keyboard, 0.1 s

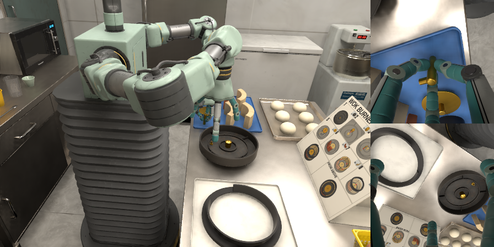R 103 408 666, 0 100 0, 8 0 100, 142, tips 0 -82 147, 71 41 147, -71 41 147. L 119 647 1093, 0 100 1, -99 0 -14, 9, tips 0 12 146, 10 -6 147, -12 -7 146. Base. Camera 688, 2 53 85, 100 -3 0

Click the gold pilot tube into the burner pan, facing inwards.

L> r11 s2 x9
